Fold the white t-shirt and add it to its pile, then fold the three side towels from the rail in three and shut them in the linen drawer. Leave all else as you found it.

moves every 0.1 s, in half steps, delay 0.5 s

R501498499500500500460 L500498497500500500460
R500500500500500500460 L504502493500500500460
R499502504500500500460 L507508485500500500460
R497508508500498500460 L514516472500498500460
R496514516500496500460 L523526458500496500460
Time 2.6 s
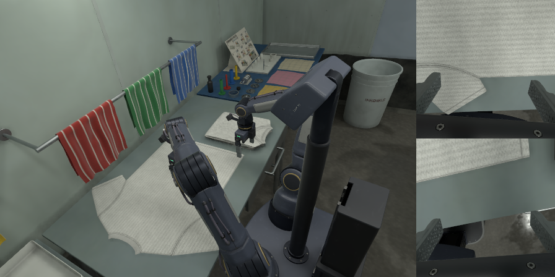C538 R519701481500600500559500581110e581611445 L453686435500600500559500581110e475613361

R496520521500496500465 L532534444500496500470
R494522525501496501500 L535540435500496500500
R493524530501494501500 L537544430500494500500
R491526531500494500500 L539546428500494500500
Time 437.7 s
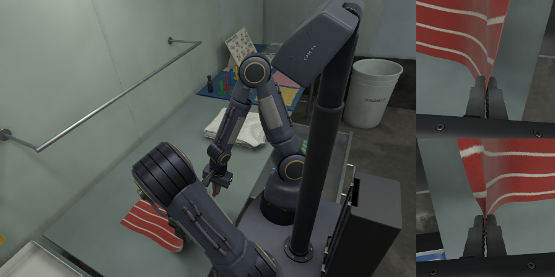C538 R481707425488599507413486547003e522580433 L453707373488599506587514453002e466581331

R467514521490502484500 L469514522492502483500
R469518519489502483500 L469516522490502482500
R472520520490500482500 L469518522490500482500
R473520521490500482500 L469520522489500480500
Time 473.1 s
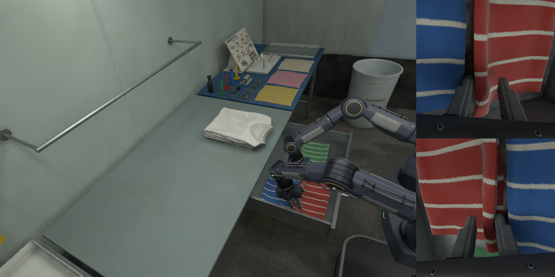C538 R596759478537591480420542544028e637660490 L573759437536591480580459456030e586660395

hold
R500496500503500503500 L500498500503500506500
R497496503506500509500 L497496500504500510500
R491494506510500516500 L490494501508500517500
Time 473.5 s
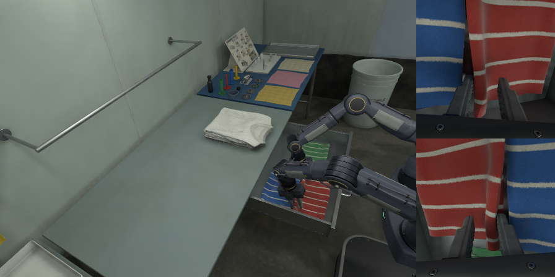C538 R596758478532593483418536545028e639655490 L573758437532593483582464455030e587656393

R487494510511500523500 L484492504513500521500
R483492514515500527500 L476490507514500526500
R480490520515500527500 L474490508514500526500
R479486518514500523500 L476488507512500524500
R481482515510500518500 L480482505511500520500
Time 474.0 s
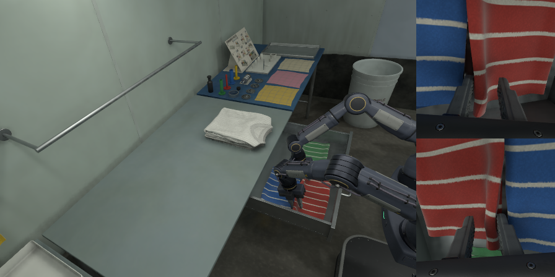C538 R595758478530594484418535545028e640654489 L573758437529594484583466455030e588654392

R489476508508500514500 L487474504508500514500
R496472504506500511500 L494470503506500511500
R504470496 L503470500
R509470492501500504500 L510472496
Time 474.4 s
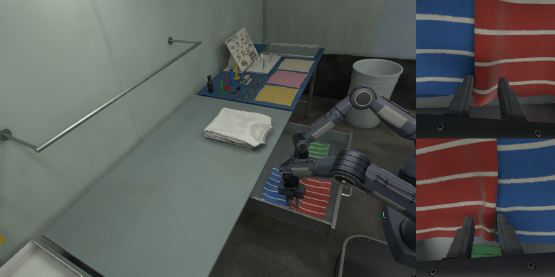C538 R592757480515599492414517547028e643646488 L569756438515599492586483453030e590647390

R510470490501500501500 L514472494501500501500
R513472490 L517472495
R513474490 L517472495
R513476487 L514474494
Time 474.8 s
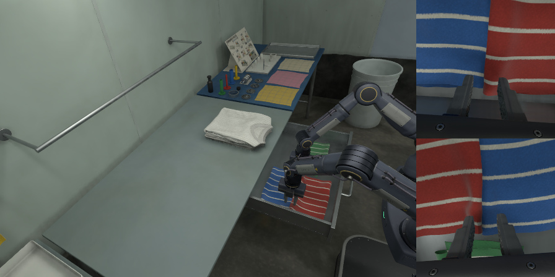C538 R589752483502600499412502548028e646641487 L565752439501600499588499452030e593641388

R509480492 L510480496
R507486496 L509486497
hold
hold
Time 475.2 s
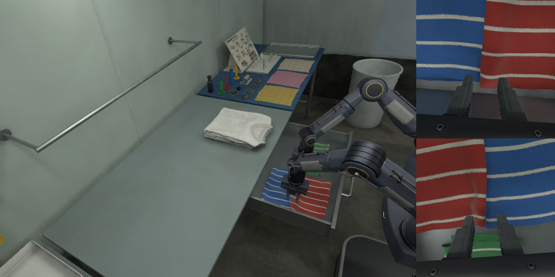C538 R590746482500600500412500548028e649636486 L567746438499600500588501452030e596636386

hold
R510494496500500500472 L504492496
R523490492 L510484493
R538482488 L517472489
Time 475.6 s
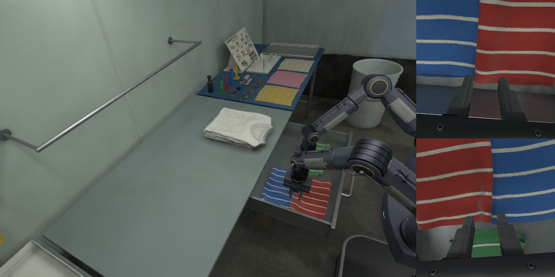C538 R592743480500600500412500548028e652633485 L570742438499600500588501452030e597633384

R551476484 L520462483
R560472481 L520456480499500499500
R565474481 L523454478
R569482482 L524460476
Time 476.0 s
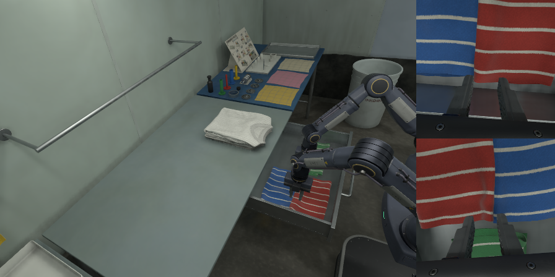C538 R593742480500600500412500548028e652632485 L570741437500600500588500452030e598633384

R574488481 L526468475
R578492480 L527472473
R578496480 L529472475
R578498477 L529474475
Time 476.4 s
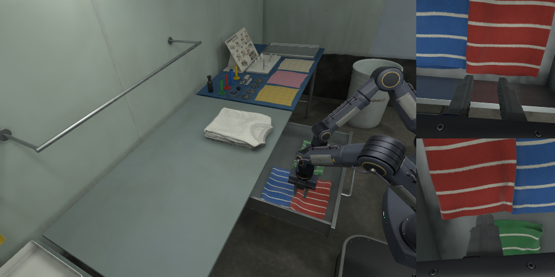C538 R604737476500600500412500548000e659626484 L574734434500600500588500452030e601627379

R578500474 L529474475
R574500475 L527476473
R572504479 L524478473
R569510482 L524480473
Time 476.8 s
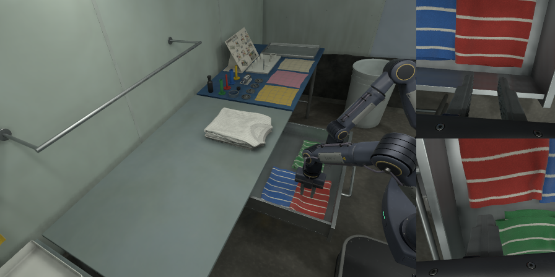C538 R619735472500600500412500548000e669618483 L579727429500600500588500452030e606622373

R565516484 L521482476
R560520481 L519486479
R555524479 L517490478
R543528483 L514490480
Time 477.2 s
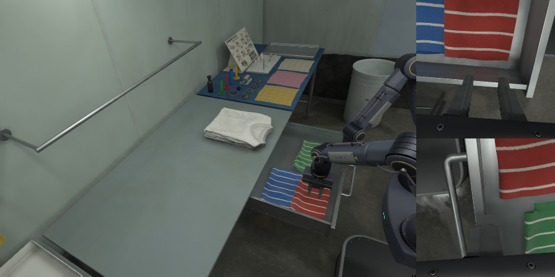C538 R635735468500600500412500548000e678613481 L585722424500600500588500452030e611617368

R531532489 L513492485
R520538495 L510494490
R510544499 L509498492
R506546500 L507498493
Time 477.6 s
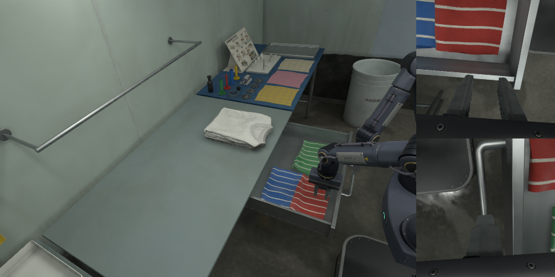C538 R648739464500600500412500548000e681611479 L589719419500600500588500452030e615614363

R503546500 L506496494
R501544499 L506496494
R501540499 L506498494
R501530499 L506498494
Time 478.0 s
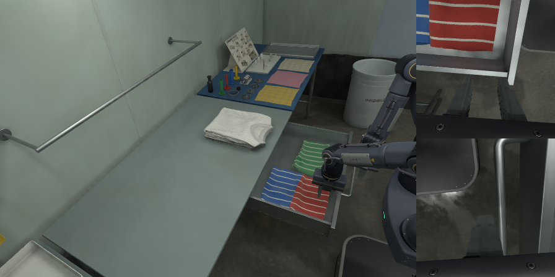C538 R653746462500600500412500548000e675613476 L591718416500600500588500452030e618612360

R501520501
hold
hold
R501500499
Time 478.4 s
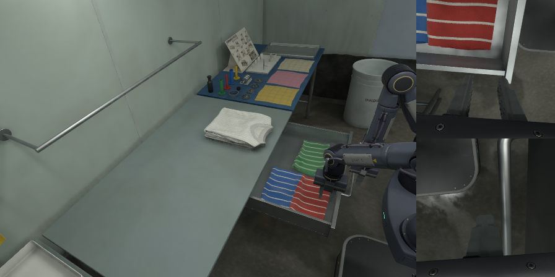C538 R653755462501600500412500548000e659618467 L591717415500600500588500452030e619612359

hold
hold
hold
hold
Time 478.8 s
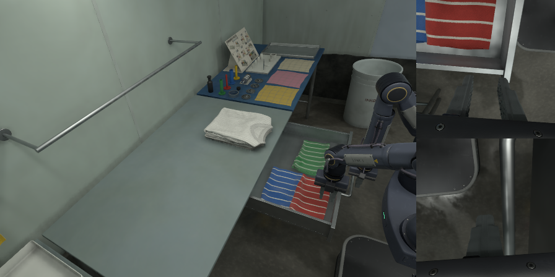C538 R654760462501600500412500548000e652623460 L592717414500600500588500452030e619612358

hold
R503500500
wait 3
R500500500
R497500500
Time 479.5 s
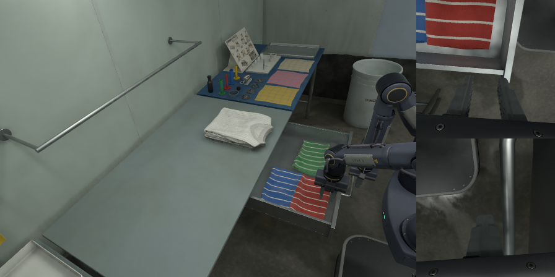C538 R654760462500600500412500548000e651623460 L592717414500600500588500452030e619612358

R494500503
R493498504
R489498506499500501500
R486498508
R483500511
R479500513
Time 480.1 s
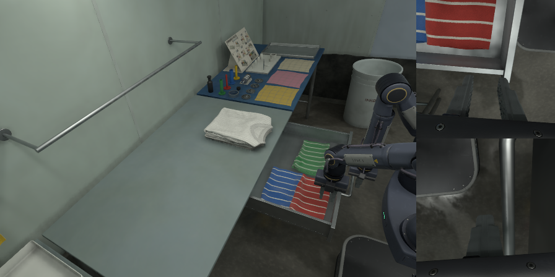C538 R653760462500600500412500548000e651623460 L592717414500600500588500452030e619612358

R474500514
R473500515
R470498515
R467498518
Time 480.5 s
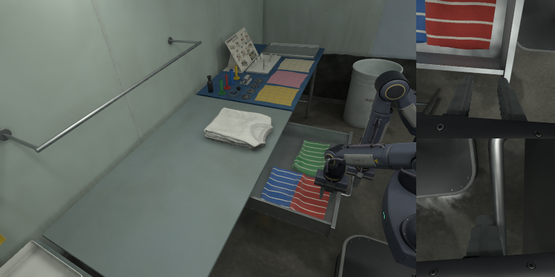C538 R651760463500600500412500548000e653623465 L592717414500600500588500452030e619612358

R462498521
R460498522
R459500524501500504500
R459500524
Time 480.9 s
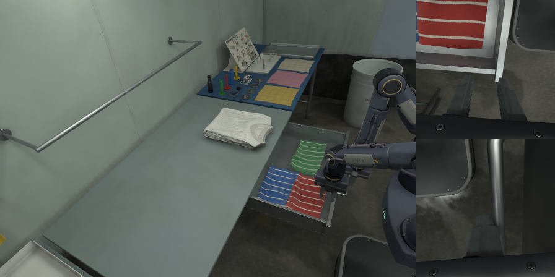C538 R647760466500600500412501548000e655624474 L592717414500600500588500452030e619612358

R457502522
R457502522500502503500
R456502524
R456502524501500504500
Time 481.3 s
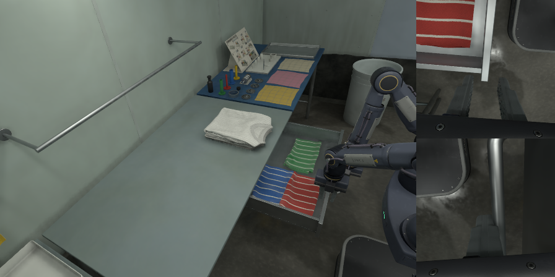C538 R641760469501600500412501548000e657626482 L592717414500600500588500452030e619612358

R459502524
R460502522503500503500
R459502524504502504500
R457502525504500507500
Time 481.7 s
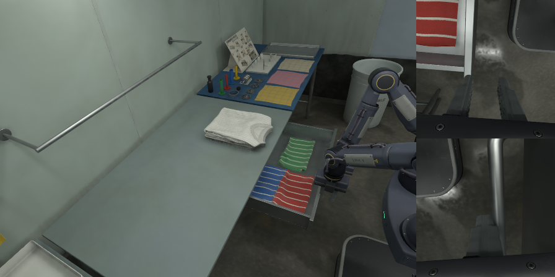C538 R632760474499600500412499548000e658628487 L592717414500600500588500452030e619612358

R457502525504500507500
R457502525504500507500
R457502525506500509500
R459502524504500510500
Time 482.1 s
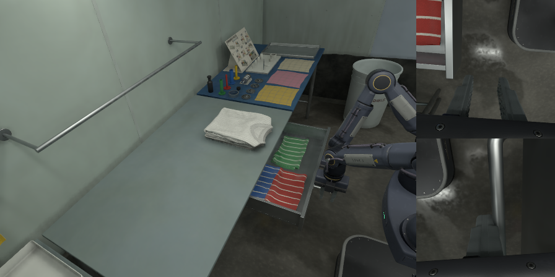C538 R623760479497600501412497548000e657631490 L592717414500600500588500452030e619612358

R457502525504500510500
R456502526504500510500
R459500526506502509500
R460500525506502509500
